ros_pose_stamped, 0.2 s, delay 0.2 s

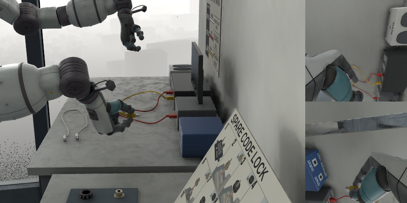R 765 -284 103, 62 76 -20, -16 -13 -98, 0, tips 24 44 153, 24 71 155, 8 56 79. L 800 338 215, 41 -90 -18, 31 -5 95, 13, tips 21 -35 153, 23 -81 155, 8 -55 93. Base. Camera 809 -1551 556, 2 95 -31, 100 -3 -1
right_pose: {position: {x: 0.7651, y: -0.2844, z: 0.1033}, orientation: {x: -0.725, y: 0.277, z: -0.198, w: 0.599}}
right_gripper: {position: 0.0000}
right_thumb: {thumb_x: 0.0241, thumb_y: 0.0437, thumb_z: 0.1533}
right_index: {index_x: 0.0245, index_y: 0.0713, index_z: 0.1548}
right_middle: {middle_x: 0.0085, middle_y: 0.0559, middle_z: 0.0786}
left_pose: {position: {x: 0.7998, y: 0.3384, z: 0.2148}, orientation: {x: 0.722, y: 0.260, z: 0.051, w: 0.639}}
left_gripper: {position: 0.0127}
left_thumb: {thumb_x: 0.0214, thumb_y: -0.0349, thumb_z: 0.1534}
left_index: {index_x: 0.0230, index_y: -0.0811, index_z: 0.1547}
left_middle: {middle_x: 0.0081, middle_y: -0.0548, middle_z: 0.0931}
base: {forward: 0.0000, left: 0.0000, turn_left: 0.000}

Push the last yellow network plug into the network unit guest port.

right_pose: {position: {x: 0.8192, y: -0.3412, z: 0.0626}, orientation: {x: -0.680, y: 0.333, z: -0.217, w: 0.616}}
right_thumb: {thumb_x: 0.0259, thumb_y: 0.0603, thumb_z: 0.1481}
right_index: {index_x: 0.0272, index_y: 0.0543, index_z: 0.1488}
right_middle: {middle_x: 0.0085, middle_y: 0.0560, middle_z: 0.0785}
left_pose: {position: {x: 0.7998, y: 0.3384, z: 0.2146}, orientation: {x: 0.722, y: 0.259, z: 0.051, w: 0.639}}
left_gripper: {position: 0.0126}
left_thumb: {thumb_x: 0.0212, thumb_y: -0.0342, thumb_z: 0.1536}
left_index: {index_x: 0.0233, index_y: -0.0816, index_z: 0.1548}
left_middle: {middle_x: 0.0080, middle_y: -0.0548, middle_z: 0.0929}
